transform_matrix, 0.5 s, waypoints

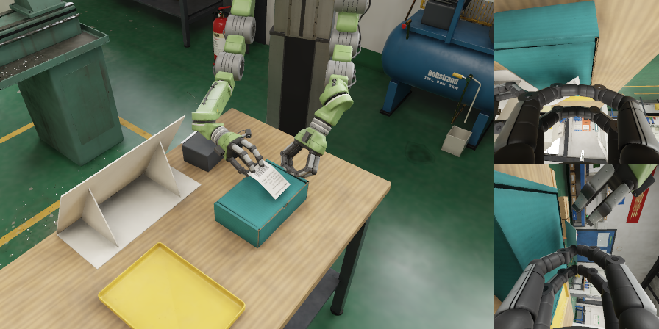R 741 61 137, 48 86 -14, 7 12 99, 0, tips 18 -4 145, 18 6 145, -18 6 146, -18 -4 146. L 733 168 135, 61 -32 -72, 46 89 0, 0, tips 18 6 130, 18 -4 130, -18 -5 131, -18 5 130. Base. Camera 1652 340 1018, -70 -24 -67, -32 95 0
right matrix: -0.872 0.072 0.483 0.741 0.489 0.124 0.864 0.061 0.002 0.990 -0.143 0.137; gripper: 0.000; thumb: 0.018 -0.004 0.145; index: 0.018 0.006 0.145; middle: -0.018 0.006 0.146; ring: -0.018 -0.004 0.146
left matrix: -0.643 0.460 0.613 0.733 0.330 0.888 -0.321 0.168 -0.692 -0.005 -0.722 0.135; gripper: 0.000; thumb: 0.018 0.006 0.130; index: 0.018 -0.004 0.130; middle: -0.018 -0.005 0.131; ring: -0.018 0.005 0.130
base: 0.000 0.000 0.000

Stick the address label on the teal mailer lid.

right matrix: -0.864 0.074 0.498 0.745 0.504 0.123 0.855 0.060 0.002 0.990 -0.144 0.127; thumb: 0.018 0.018 0.132; index: 0.018 -0.026 0.125; middle: -0.018 -0.026 0.124; ring: -0.018 0.029 0.122
left matrix: -0.643 0.460 0.613 0.733 0.329 0.888 -0.321 0.168 -0.692 -0.005 -0.722 0.135; thumb: 0.018 -0.007 0.120; index: 0.018 0.018 0.113; middle: -0.018 0.018 0.112; ring: -0.018 -0.018 0.112
